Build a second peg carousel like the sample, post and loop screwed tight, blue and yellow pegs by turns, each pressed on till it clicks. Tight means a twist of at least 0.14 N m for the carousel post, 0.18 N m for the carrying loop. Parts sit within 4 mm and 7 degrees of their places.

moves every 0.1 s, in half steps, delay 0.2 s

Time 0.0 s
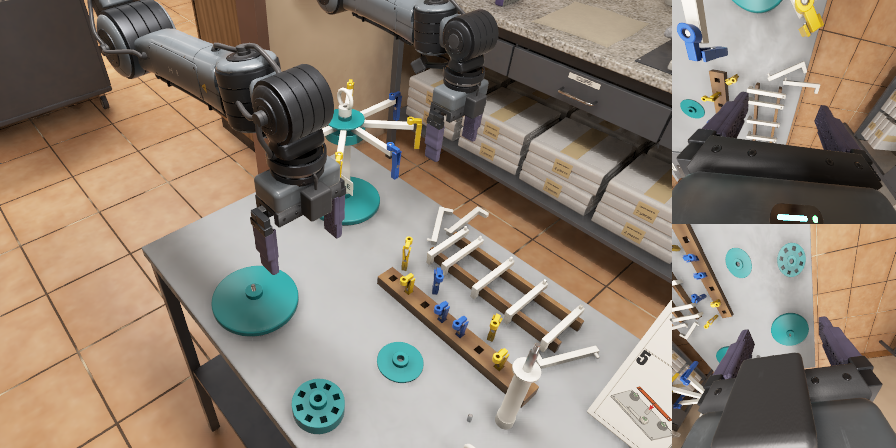C544 R490629371500600500423500436094e428585437 L556648457500600500577500564094e503598531

hold
B500501498
B500503494
B500507489
B499511483
B499514476
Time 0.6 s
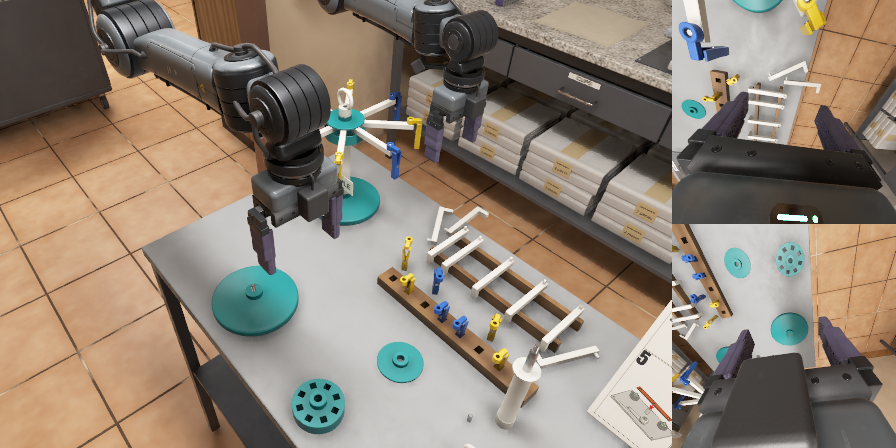C544 R488629371500600500422500438094e428585438 L555648455500600500578500562094e505598530

B499517470
B499521465
B499524460
B499527455
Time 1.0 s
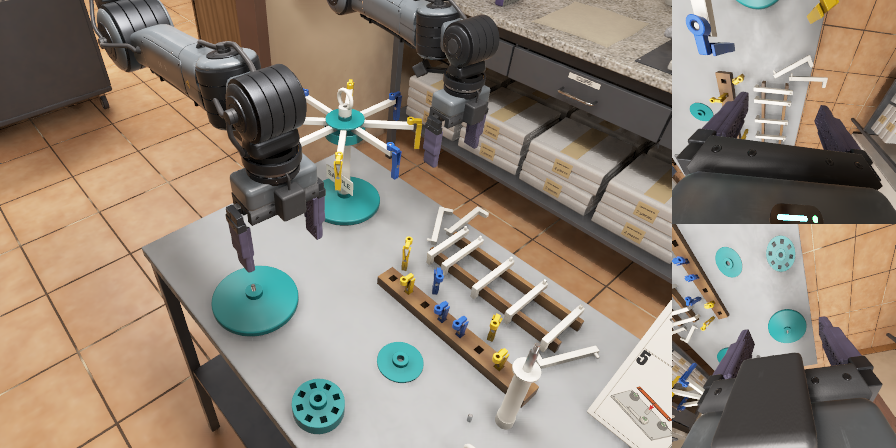C544 R480629372500600500417500445094e426585444 L555648450500600500583500555094e511598529

B500530450
B500533446
B499535442
B499537437
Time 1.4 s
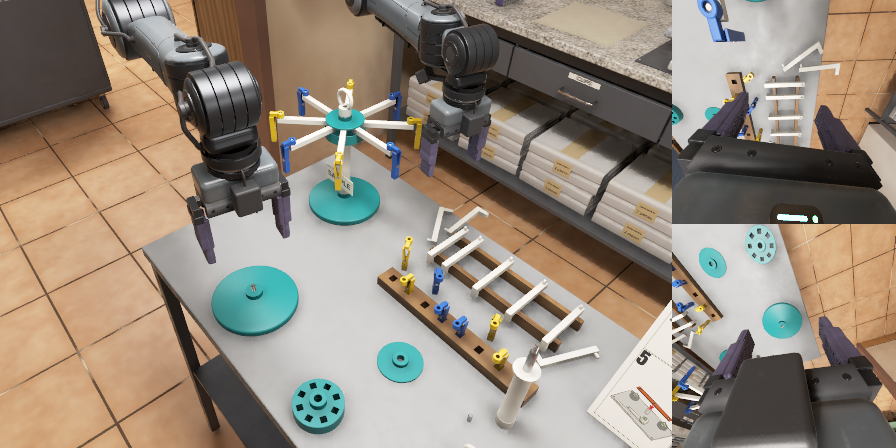C544 R468629375500600500409500458094e425585454 L553648441500600500591500542094e521598526

B500540432
B500542430
B500544427
B500545424
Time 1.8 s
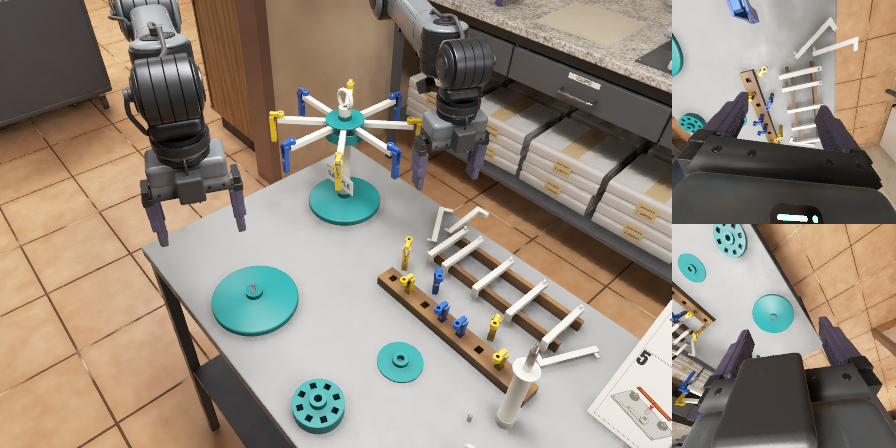C544 R451629382500600500403500477094e425585468 L548648429500600500597500523094e534598519

B500547421
B500548420
B500549418
B500549417
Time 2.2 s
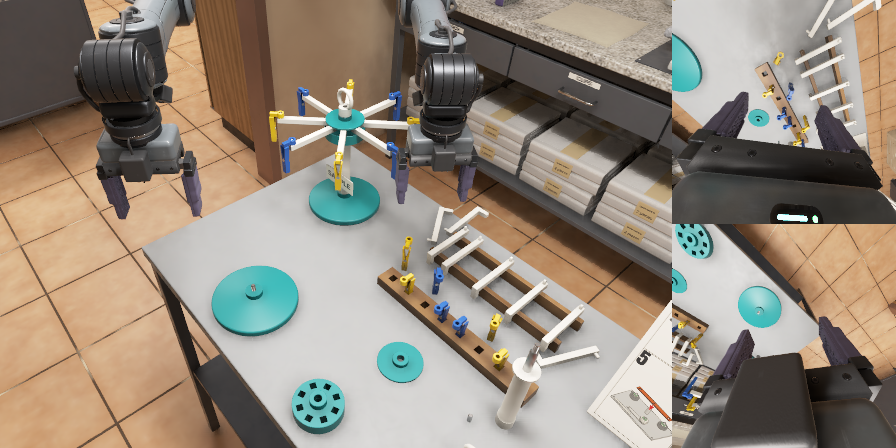C544 R435629392500600500400500498094e427585480 L540648418500600500600500502094e544598510

B501550416
B501551415
B500550416
B500550416
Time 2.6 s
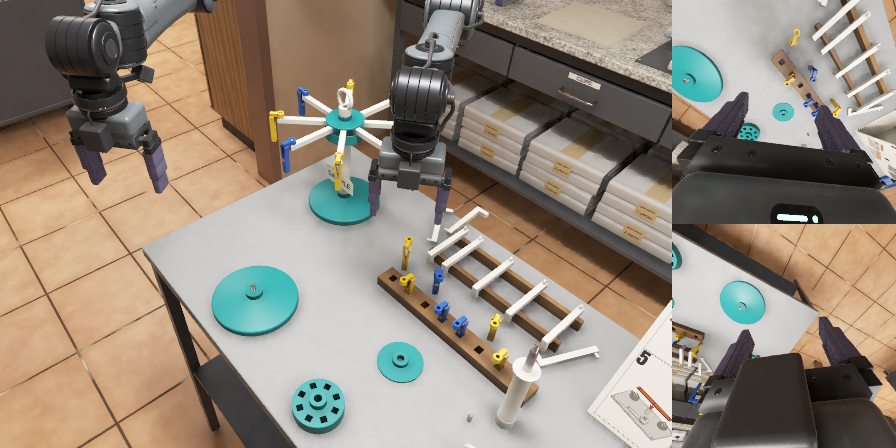C544 R419629411500600500404500527094e437585499 L527648406500600500596500473094e557598491

B500549417
B500549418
B500548421
B500546422
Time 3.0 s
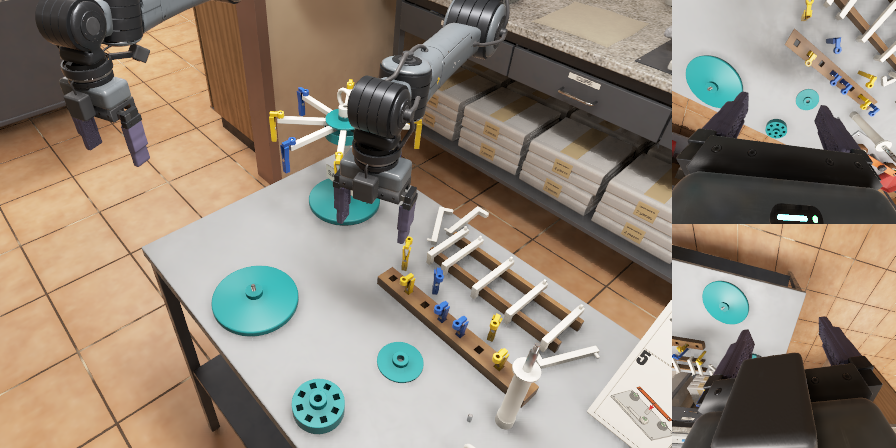C544 R409629432500600500413500550094e449585512 L512648400500600500587500450094e563598474

B500544425
B500543427
B500542430
B500539435
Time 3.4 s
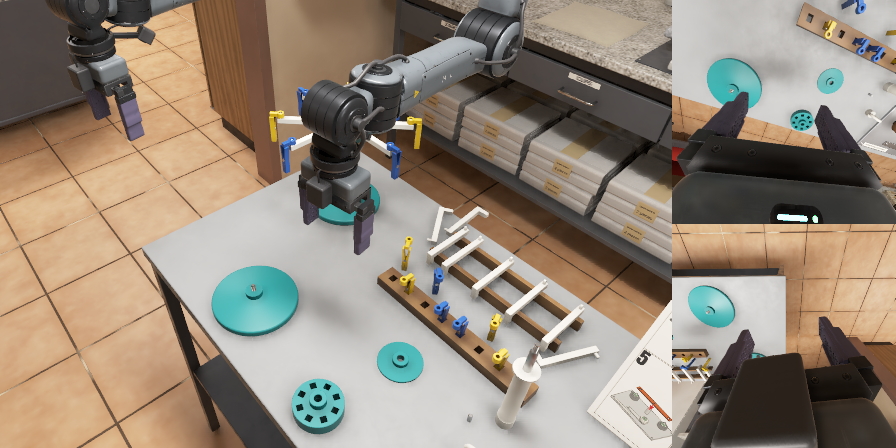C544 R405629452500600500427500569094e462585521 L497648397500600500572500431094e565598458

B500537438
B499534443
B499532447
B499529451
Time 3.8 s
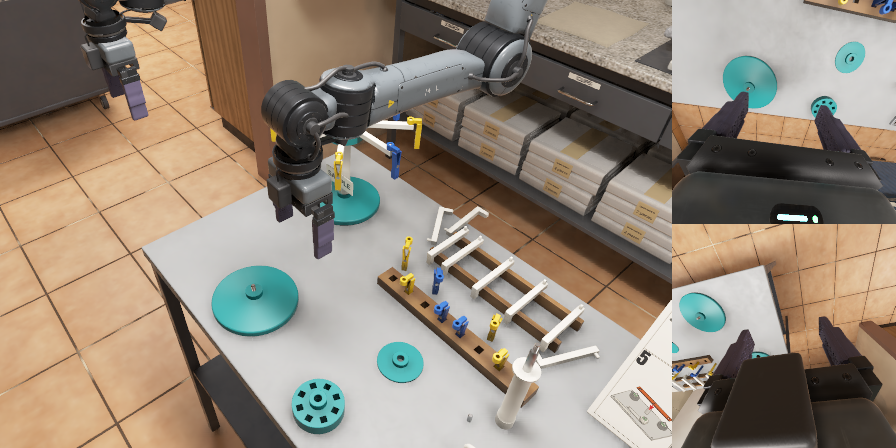C544 R405629469500600500442500581094e475585526 L485648397500600500558500419094e563598444

B499526456
B499523462
B500519468
B500516473
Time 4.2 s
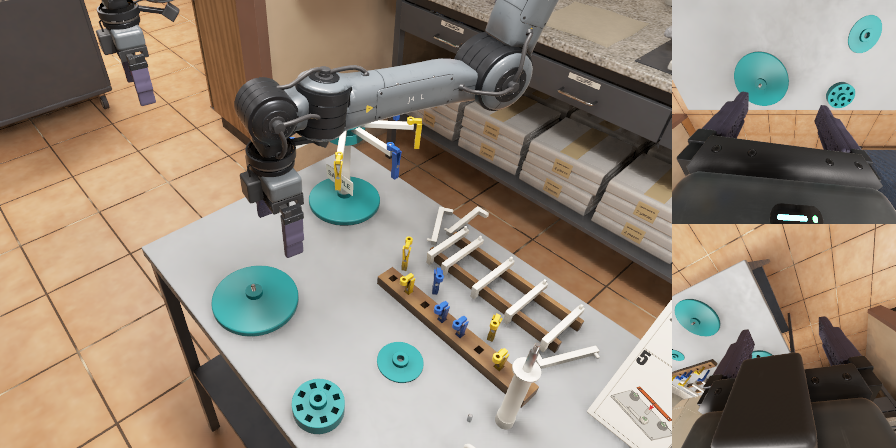C544 R407629481500600500454500589094e484585528 L477648399500600500546500411094e560598434

B499513478
B499510484
B499506490
hold
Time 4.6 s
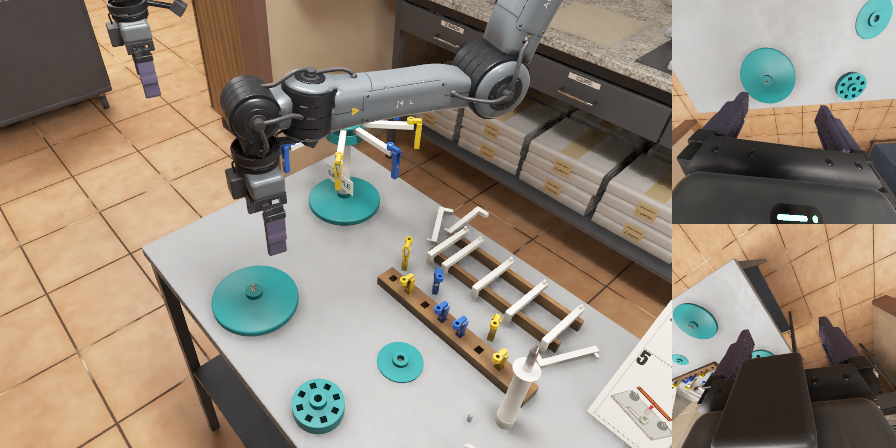C544 R409630487500600500460500592094e489585528 L473648400500600500540500408094e558598430

hold
hold
hold
R500504500 L500504500
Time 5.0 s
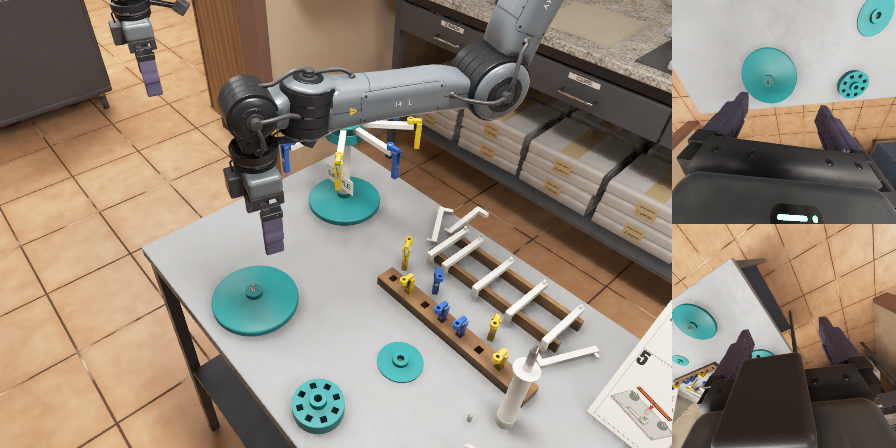C544 R409629487500600500461500592094e489585528 L472648400500600500539500408094e558598429

R500516500e500516500 L500516500e500516500
R500532500e500534500 L500532500e500534500
R502544501e500544500 L502544501e500544500
R500550500e502544501 L500550500e500542500
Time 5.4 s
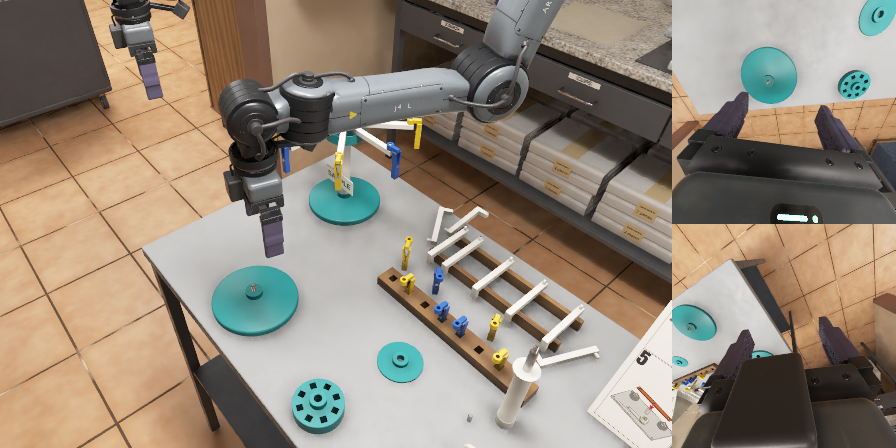C544 R409633487500600500460500592094e489589528 L472652400500600500539500408094e558602429

R500550500e500542500 L500550500e500542500
R500544500e500542500 L500546500e500542500
R500538500e500542500 L500540500e500542500
R500530500e500540500 L500528500e500540500
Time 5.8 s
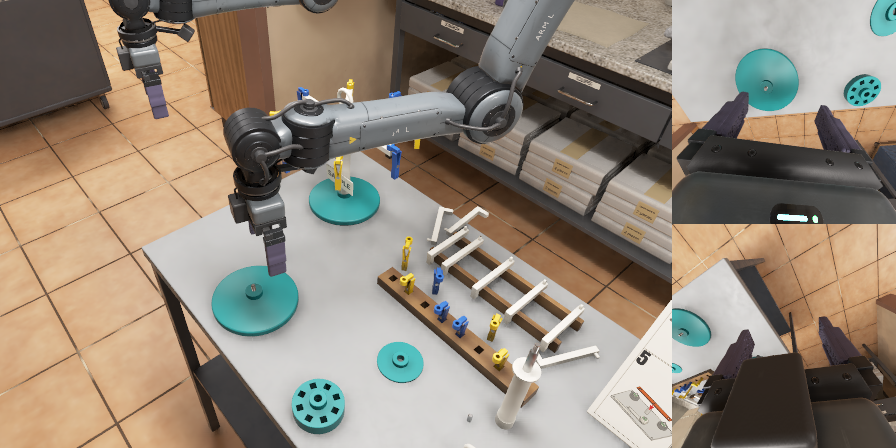C544 R409644487500600500461500592094e489598528 L472662400500600500539500408094e558611429

Re498526499 L500512500e500526500
hold
L498500499
hold
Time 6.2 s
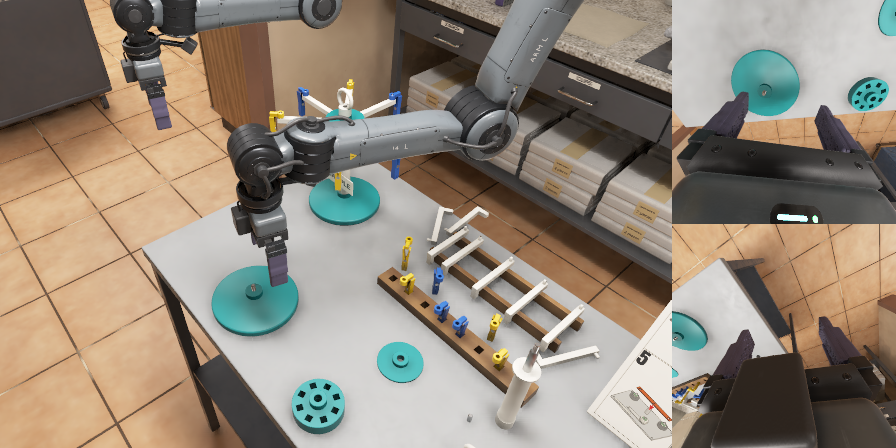C544 R409648487500600500461500592094e489604528 L473666400500600500539500408094e558617429

hold
R500502500
L497498497
L492490493495502503500
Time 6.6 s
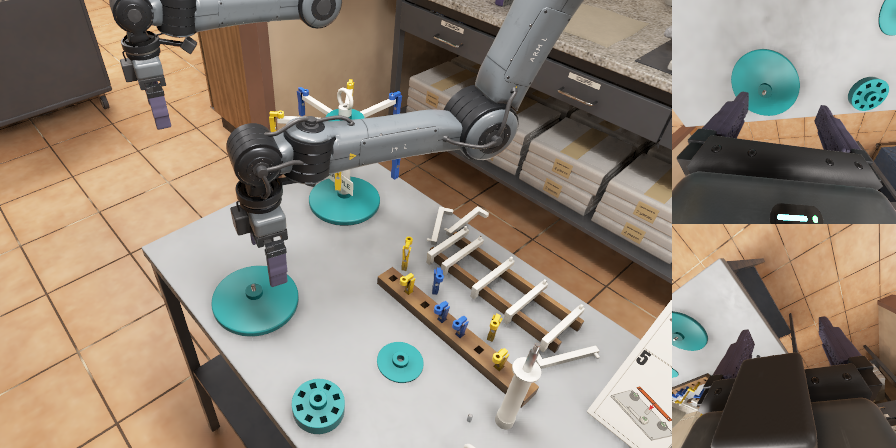C544 R409648487500600500461500592094e489604528 L472666400500600500539500408094e558617429

L482480484490506505500
L472470477484508510500
L459456471479512513500
L454448465476514516500
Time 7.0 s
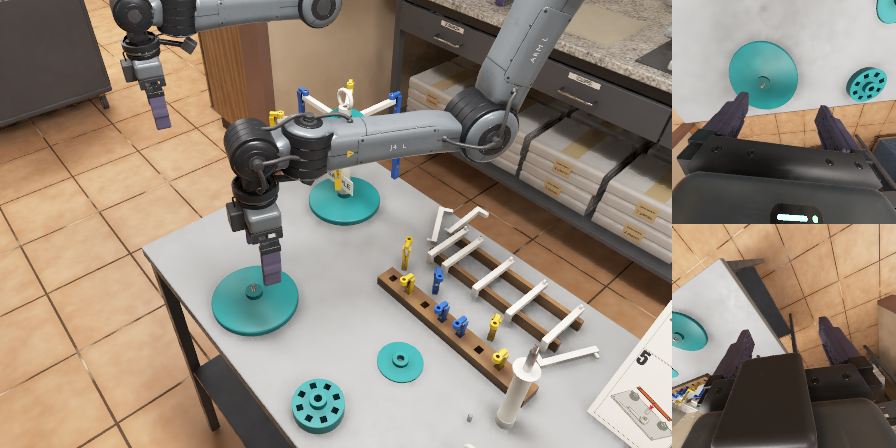C544 R409648487500600500461500592094e489604528 L469662397496600493536495407094e558616426

L449440462474516517500
L445432462469520520500
L441426466466522521500
L445424469466524523500
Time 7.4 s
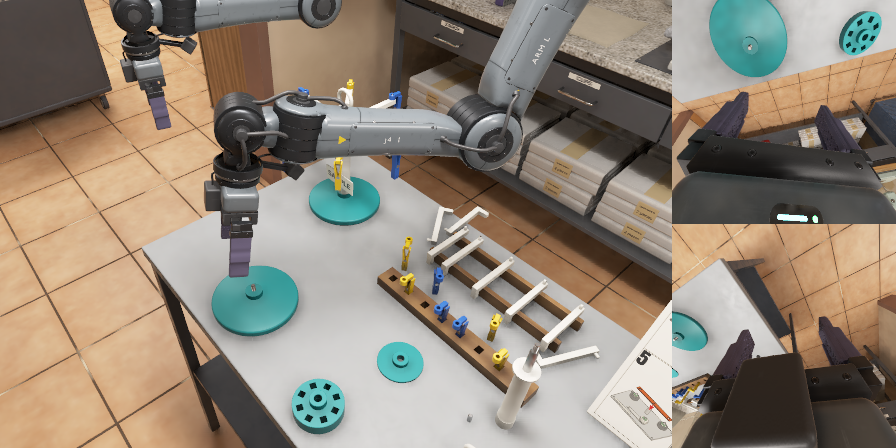C544 R409648487500600500461500592094e489604528 L457649389481595474526479406094e556613415

L447426474466528523500e501468427
L451428481466532521500e503462420
L459432490469534520500e506456418
L471446498470536516500e512450418
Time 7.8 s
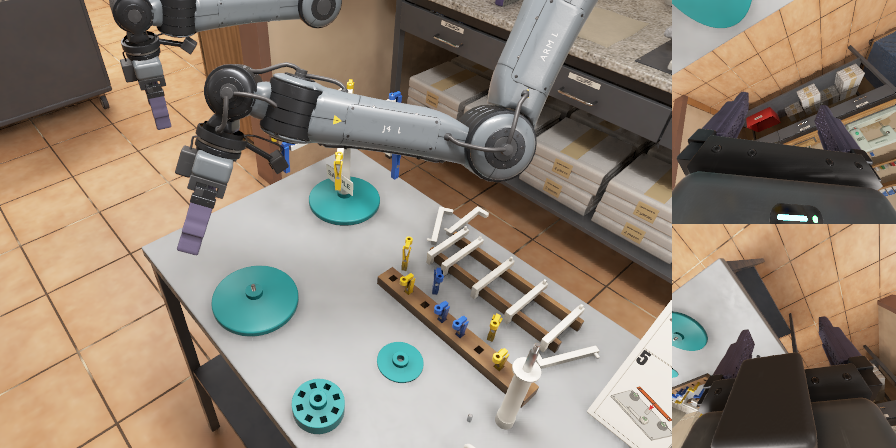C544 R409648487500600500461500592094e489604528 L446632383459580457512457410094e556606399

L485460500472540510500e519444418
L502478501474540503500e522438419
L520494498480538498500e528432423
L538508486483534493500e533426424
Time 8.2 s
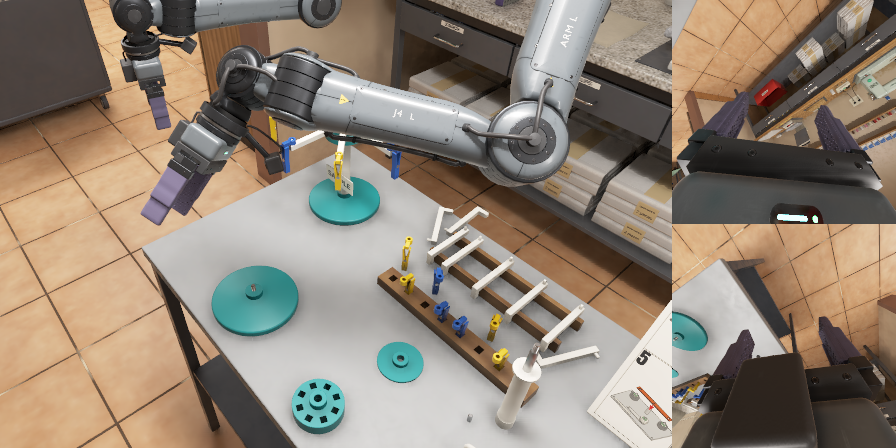C544 R409648487500600500461500592094e489604528 L442623383441566455491439422094e560593380

L552514468489528488500e537416427
L563512444496518486500e541408433
L576510423500508485500e550404440
L593510407506498481500e555404448
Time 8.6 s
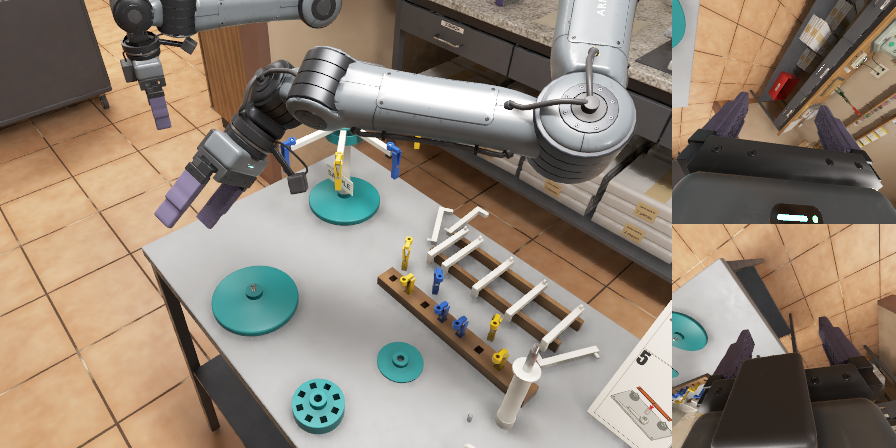C544 R409648487500600500461500592094e489603528 L453625376437567461471433431094e568575365

L612510398509490478500e560406460
L629510397513482477500e569412471
L646512404518474476500e577422481
L656510413520466477500e578432490
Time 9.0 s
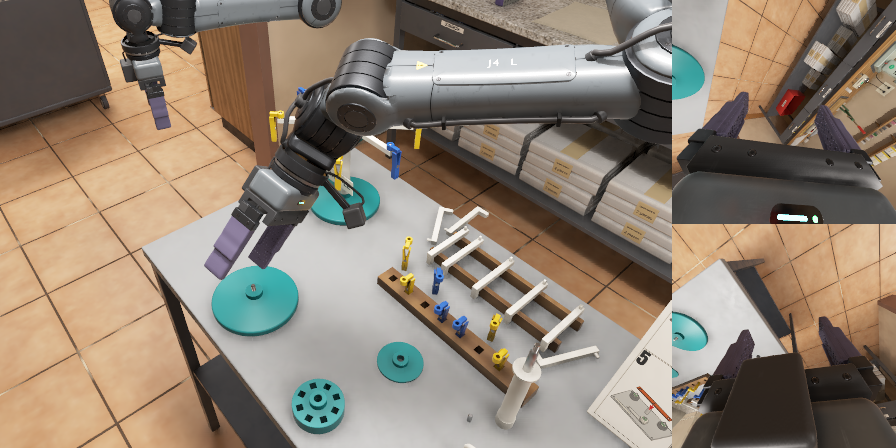C544 R409648487500600500461500592094e489604528 L477627355450578462467442425094e582555355

L661506425521460479500e580440499
L662504440525456480500e582452506
L655502457526454485500
L648504474525452487500
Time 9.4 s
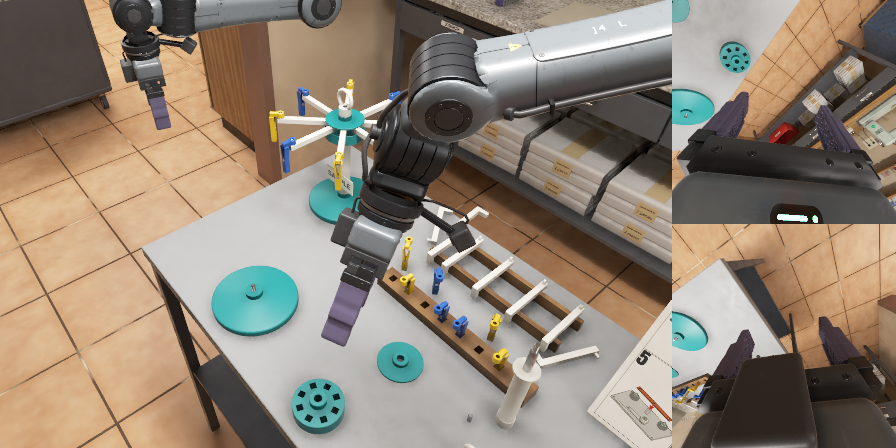C544 R409648487500600500461500592094e489603528 L512629339473590466483460410094e601541355

L636506491526452489500
Re500502500 L622508505526454491500e566494524
L607510518523458492500e563506527
L600510530525458493500e558510528
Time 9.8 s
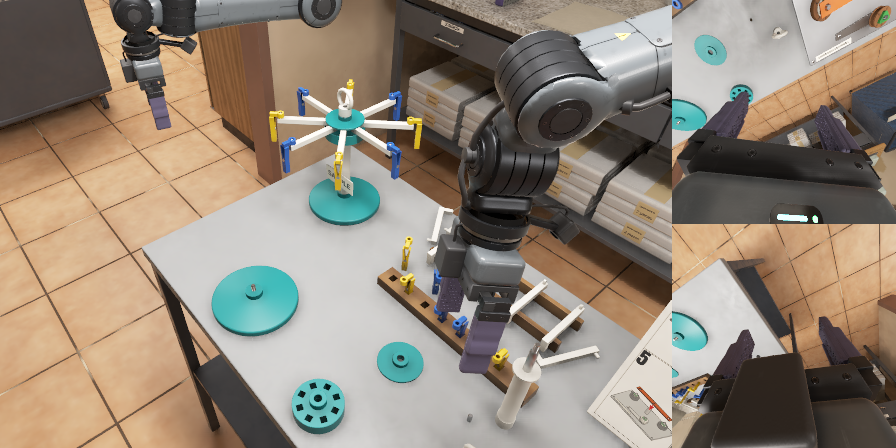C544 R409648487500600500460500592094e489603528 L542630336491597477513478403094e617537360

L582512531525464495500e547508525
L560510529520470496500e534506519
L548508529516476496500e526508516
L536508526513482498500e523510515
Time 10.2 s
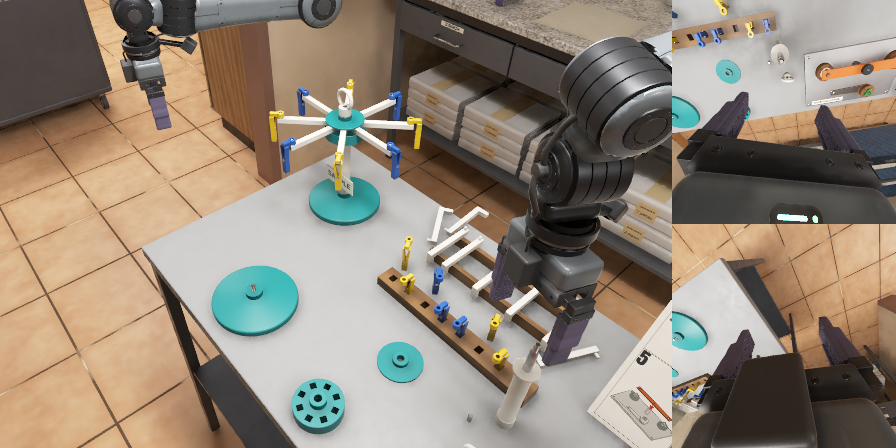C544 R409648487500600500460500592094e489604528 L560632343498600493540494408094e628539365

L522506517509488498500e517510512
L512502508504494499500e505502504
Le500498500
L500500500
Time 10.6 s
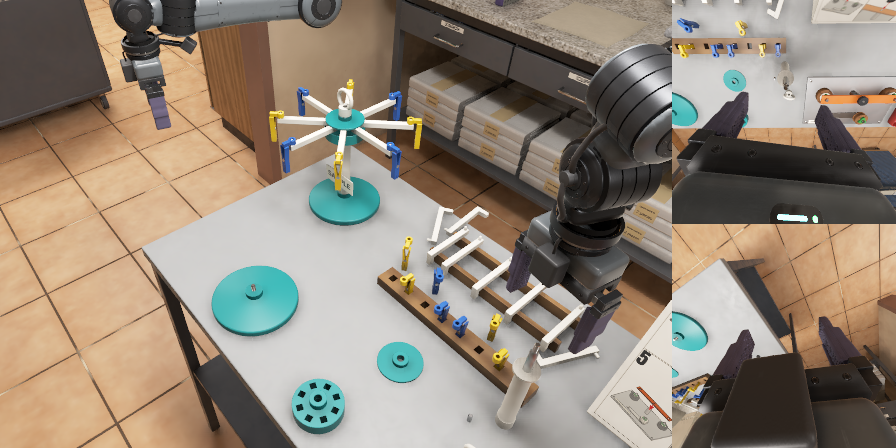C544 R409648487500600500460500592094e489603528 L566634347500600500549500413094e632540368

L498500499500500500500
L500500500
L500502500500502500460
L502508499500508500460
R500500500499500502500 L502518499500516500460
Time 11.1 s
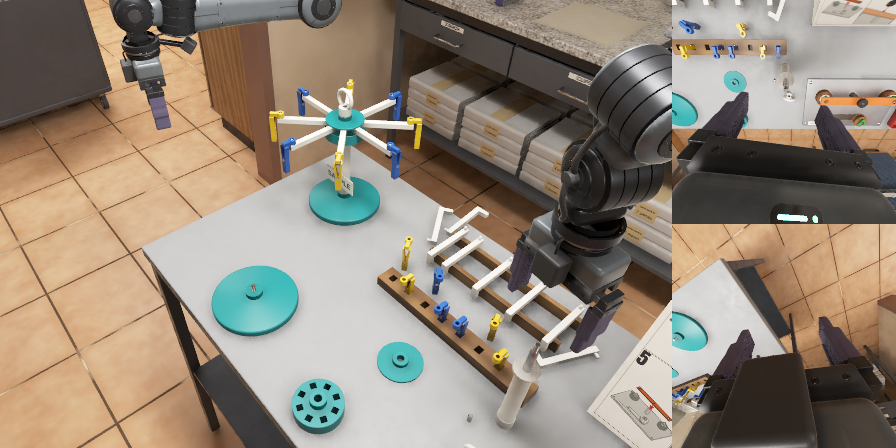C544 R409648487500600500460500592094e489604528 L566634347500600500549500413094e631540368

R498500499499500504500 L505532497500532500500
R498500499499500504500 L505542497500544500500
R498500499497500503500 L502540499500538500460
R498500499496500505500 L500532500500524500500
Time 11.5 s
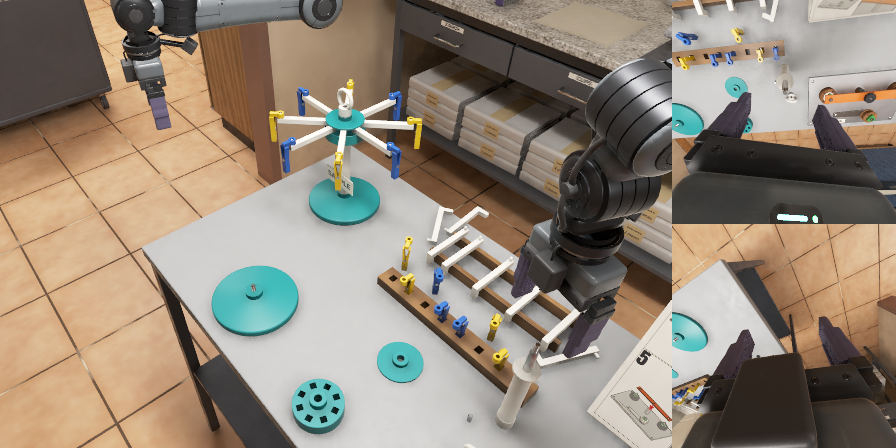C544 R409648487498600500460500592094e490604529 L567639347500600500532500405073e630540367

R500500500498500506500 L500520500
R500500500498500506500 L500512500
R498500499498500506500 L500506500
R498500499499500504500
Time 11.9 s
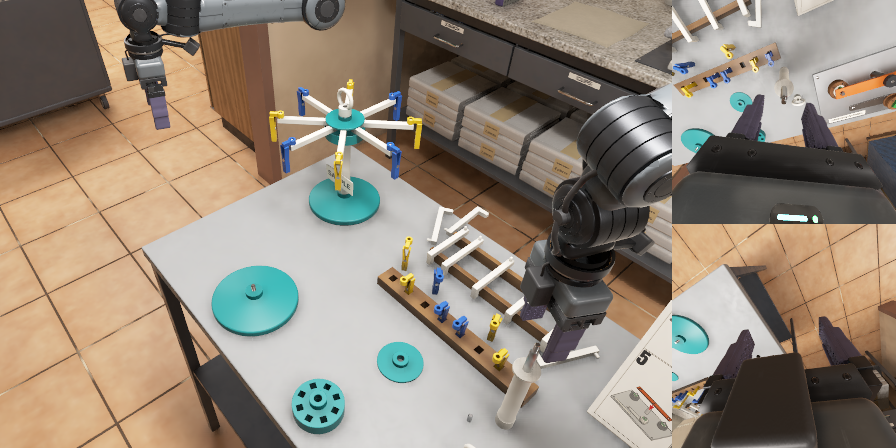C544 R409648487495600498460500592094e492606529 L567645347500600500517500401051e628539365

R500500500499500504500 L500502500
R500500500
L500500500
hold
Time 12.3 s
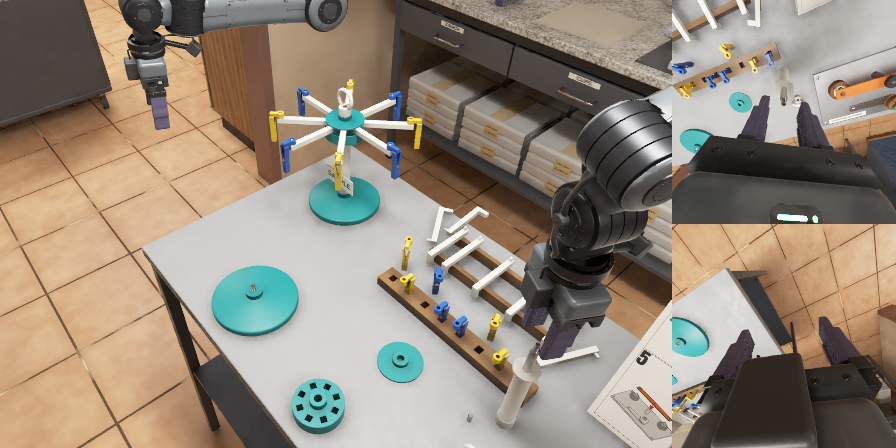C544 R408648487491600497460500592094e493607530 L567646347500600500517500402040e627539365

hold
hold
L500512500500502500500
L500528500
L500542500
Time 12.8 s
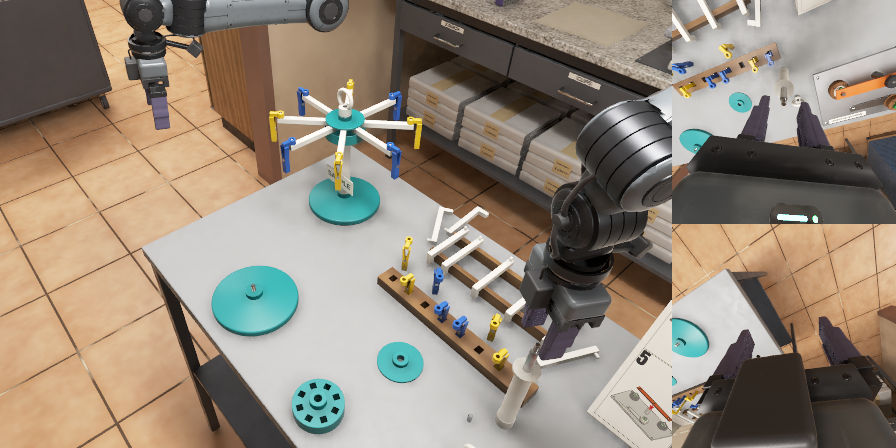C544 R408648487491600497460500592094e493607530 L567647347500600500517500401040e627539365

L500550500
L500550500
L500544500
L500532500
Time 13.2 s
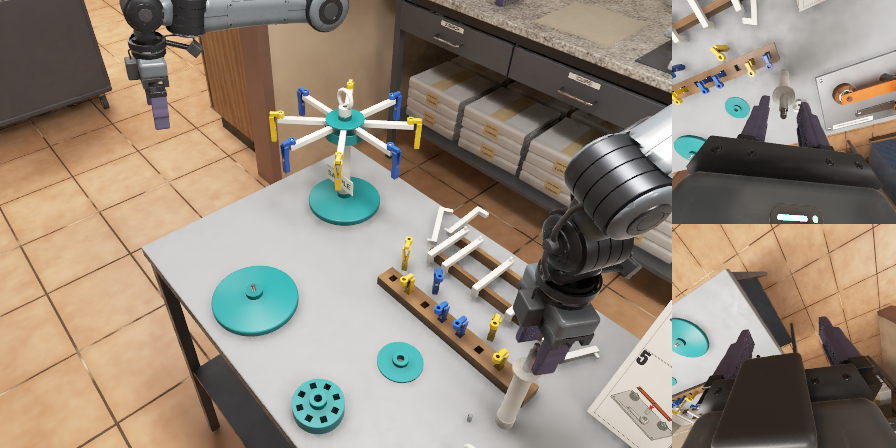C544 R408648487491600497460500592094e493607530 L567656347501600500516500401040e623540363

L500520500
L500510500
hold
hold
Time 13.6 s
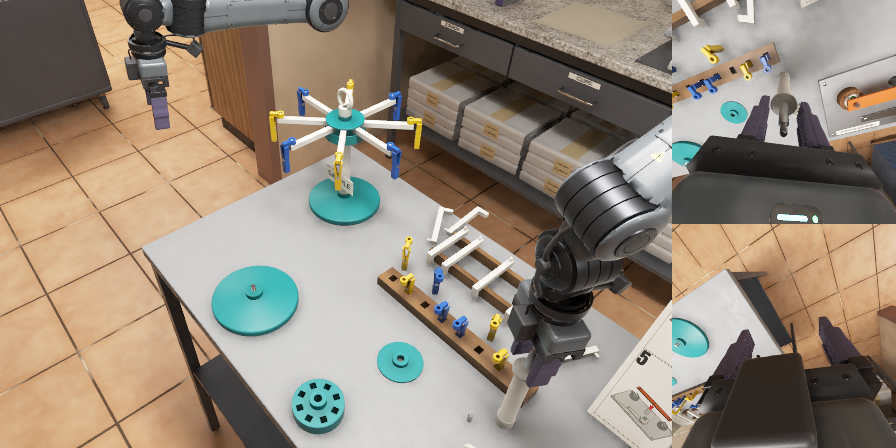C544 R408648487491600497460500592094e493607530 L567662347500600500516500401040e618541361

L500500500499500502460
hold
hold
hold
hold
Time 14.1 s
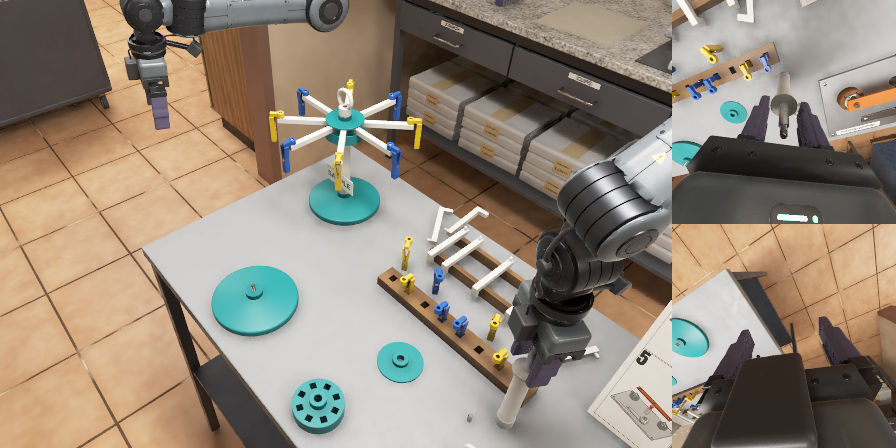C544 R408648487491600497460500592094e493607530 L567662347500600500516500401033e619540361

hold
hold
hold
L500492500
L500482500
